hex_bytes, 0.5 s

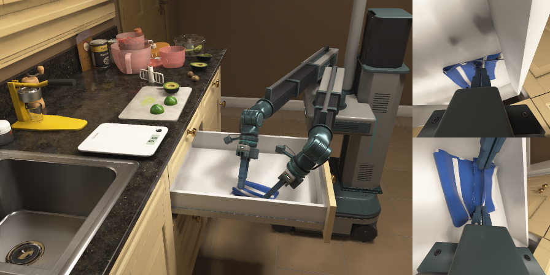R 102 752 1035, -19 81 -56, -54 -56 -63, 2. L 181 753 970, -57 81 13, -52 -23 -83, 2. Camera 1420, -1 48 88, 100 3 0

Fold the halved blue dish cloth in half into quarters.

7FE86A8858447B27EDB3D82E89385780787C815B35
